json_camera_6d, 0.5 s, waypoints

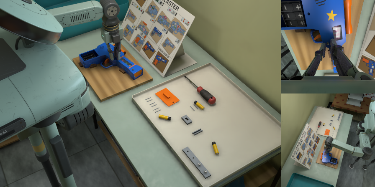R -118 -172 1488, 3 71 71, 88 -35 31, 14. Base. Camera 1004, -3 -71 -71
{"arm": {"position": [-0.118, -0.172, 1.488], "rotation": [-0.467, -0.616, 0.634, 0.884, -0.346, 0.314], "gripper": 0.014}, "base": [0.000, 0.000, 0.000]}

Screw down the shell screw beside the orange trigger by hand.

{"arm": {"position": [-0.116, -0.174, 1.489], "rotation": [-0.914, -0.270, 0.303, 0.405, -0.654, 0.640], "gripper": 0.000}, "base": [0.000, 0.000, 0.000]}
